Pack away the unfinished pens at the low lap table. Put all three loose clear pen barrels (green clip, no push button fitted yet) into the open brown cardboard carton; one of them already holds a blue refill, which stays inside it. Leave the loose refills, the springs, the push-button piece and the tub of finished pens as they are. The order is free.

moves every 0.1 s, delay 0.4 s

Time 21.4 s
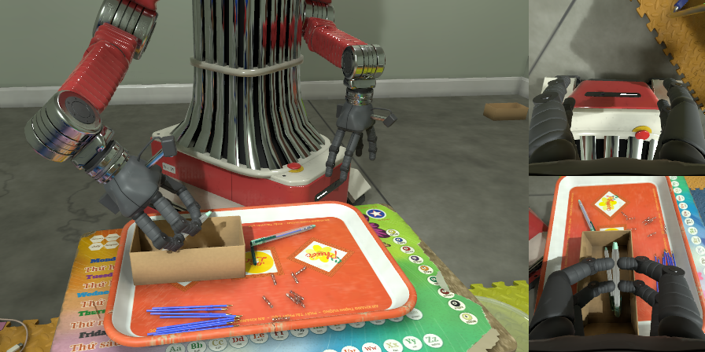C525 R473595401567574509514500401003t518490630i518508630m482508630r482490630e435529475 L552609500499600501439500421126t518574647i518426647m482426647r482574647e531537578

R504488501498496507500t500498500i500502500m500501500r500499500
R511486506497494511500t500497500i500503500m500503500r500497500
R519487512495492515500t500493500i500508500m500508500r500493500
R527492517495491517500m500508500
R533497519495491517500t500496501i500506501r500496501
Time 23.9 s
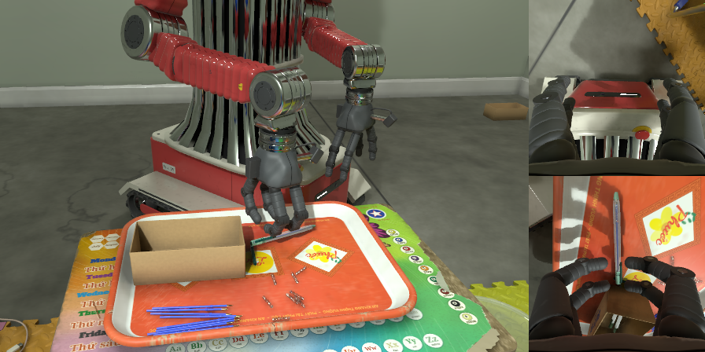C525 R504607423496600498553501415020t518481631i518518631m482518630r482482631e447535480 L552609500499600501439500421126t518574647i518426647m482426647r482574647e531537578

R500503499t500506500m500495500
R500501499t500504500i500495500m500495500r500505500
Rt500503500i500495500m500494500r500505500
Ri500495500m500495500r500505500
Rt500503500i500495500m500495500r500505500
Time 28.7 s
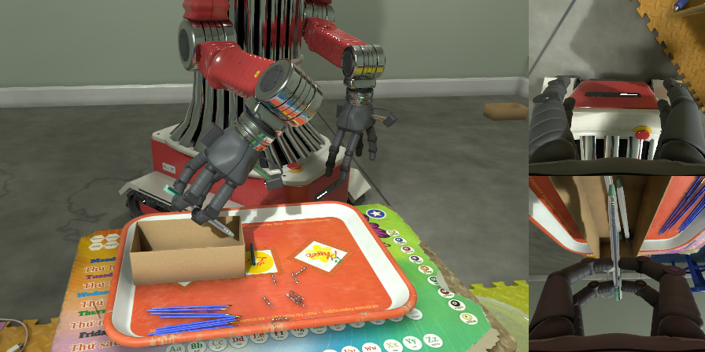C525 R469590405434574492513500401004t518489630i518509629m482510630r482490629e472539483 L552609500499600501439500421126t518574647i518426647m482426647r482574647e531537578

hold
hold
R500499500t500502499i500497499m500496498r500504498
R499500500t500501500i500499500m500499500r500501500
R499497500t500499500i500501500m500501500r500499500
R499494500
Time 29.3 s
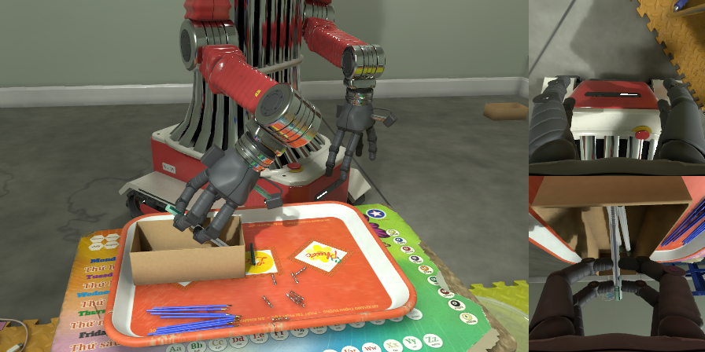C525 R469595405434574491513500401004t518489630i518509629m482510630r482490629e472539483 L552609500499600501439500421126t518574647i518426647m482426647r482574647e531537578

R499491501501500496500t500498499i500501499m500501499r500499499
R498488502501500492500t500501499i500499499m500499499r500501499
R498482501501500486500t500497500i500503500m500503500r500497500
R497477500502500482500t500494500i500507500m500508500r500493500
R496470499502500480500t500489502i500512501m500512501r500488501
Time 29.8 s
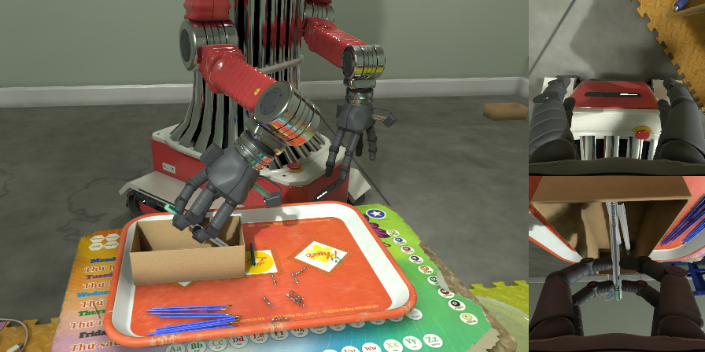C525 R469594405435576492513501401007t518487630i518511630m482512630r482488630e472539483 L552609500499600501439500421126t518574647i518426647m482426647r482574647e531537578

R495466499502500481500t500488501i500513501m500513501r500488501
R495463500502500480500t500488501i500513501m500512501r500488501
R495465501502500481500t500489502i500512502m500511502r500489502
R497473500502500484500t500489507i500512506m500511506r500488506
R498483499501500488500t500490510i500513511m500512510r500488511
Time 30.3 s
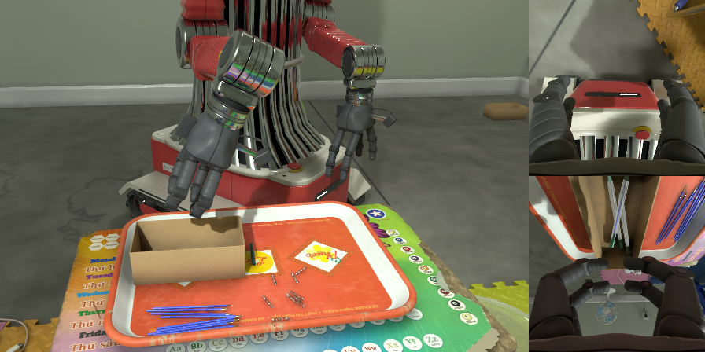C525 R468582405462592495514500401027t518478631i518521630m482522630r482478630e468539486 L552609500499600501439500421126t518574647i518426647m482426647r482574647e531537578

R497487498501500490500t500489513i500511513m500508512r500489513e518501493
R496487497501501491500t500489509i500511510m500511510r500489510e556499488
R497486497500501491500i500508506m500509507r500492506e582492477
R500490502501500492500m500506503e580484473
R501495504502499495500e550486481
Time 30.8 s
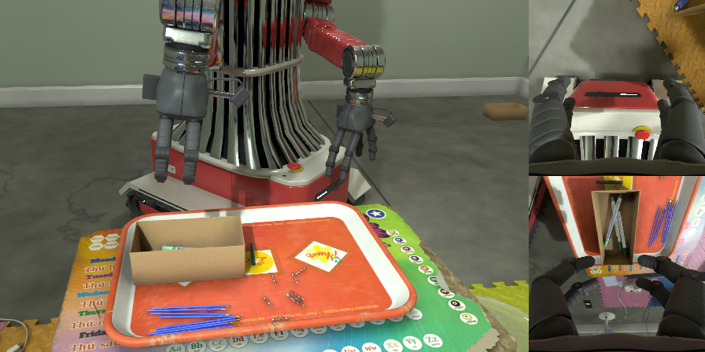C525 R467570405489599498514500401064t518460641i518540641m482539640r482460641e470539483 L552609500499600501439500421126t518574647i518426647m482426647r482574647e531537578

Rt500499500
hold
hold
hold
hold
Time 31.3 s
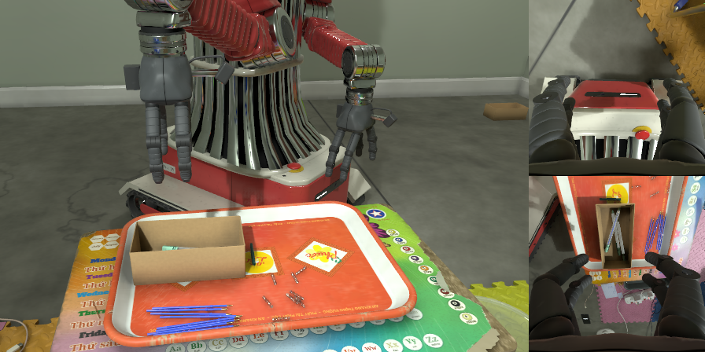C525 R467566405501600500514500401080t518453646i518548647m482548647r482452647e500534475 L552609500499600501439500421126t518574647i518426647m482426647r482574647e531537578

hold
hold
hold
hold
hold
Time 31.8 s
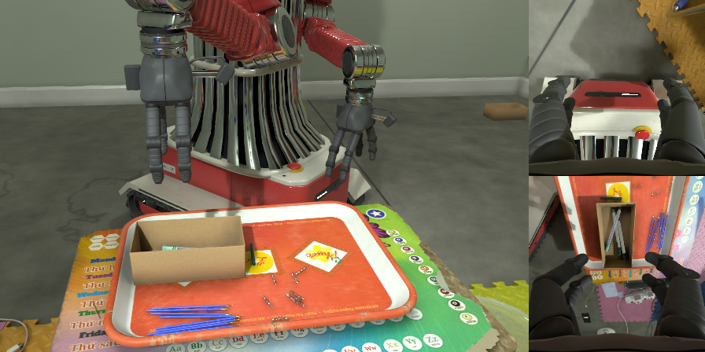C525 R467566405500600500514500401080t518452646i518548647m482548647r482452647e500534475 L552609500499600501439500421126t518574647i518426647m482426647r482574647e531537578

hold
hold
hold
hold
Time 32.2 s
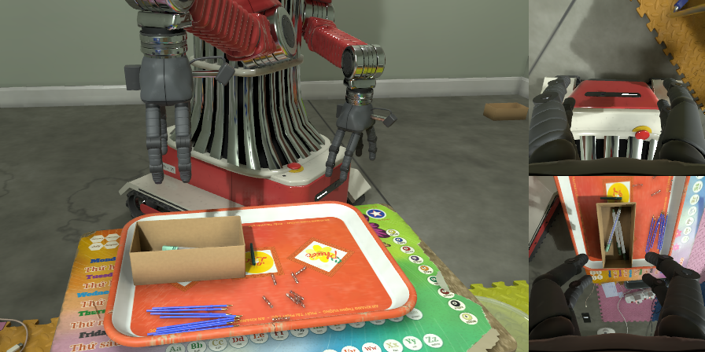C525 R467566405500600500514500401080t518452646i518548647m482548647r482452647e500534475 L552609500499600501439500421126t518574647i518426647m482426647r482574647e531537578

hold
hold
hold
hold
R500498501
done
